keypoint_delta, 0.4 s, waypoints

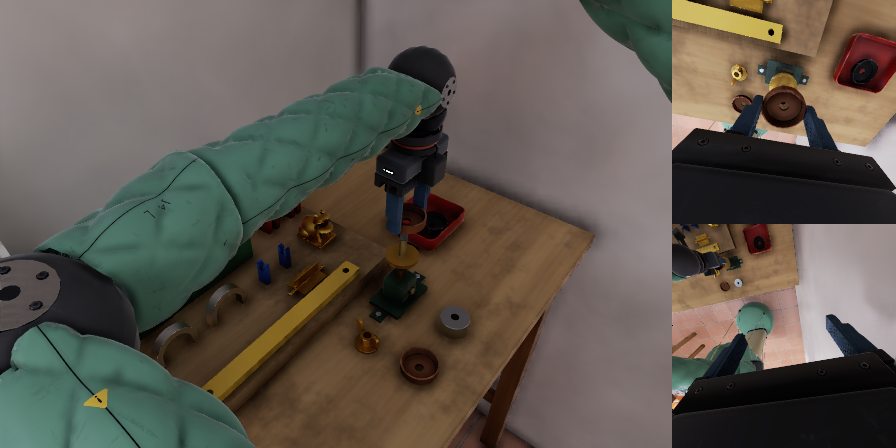R 399 -13 723, 0 100 0, 64 0 77, 110. L 99 486 603, 0 100 0, 65 0 76, 57. Camera 668, -1 64 77, 100 2 0

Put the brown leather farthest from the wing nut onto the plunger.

R499500499501499501500500501 L498509498493499493506500508
